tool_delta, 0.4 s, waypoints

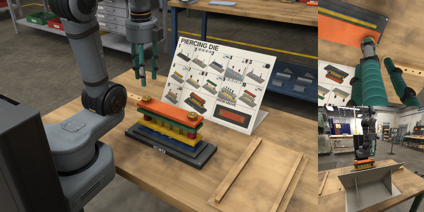R -62 444 898, 0 100 2, -91 1 -41, 51. Base. Camera 686, -2 53 85, 100 3 0

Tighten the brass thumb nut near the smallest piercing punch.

R500500469500501499553 B500500500
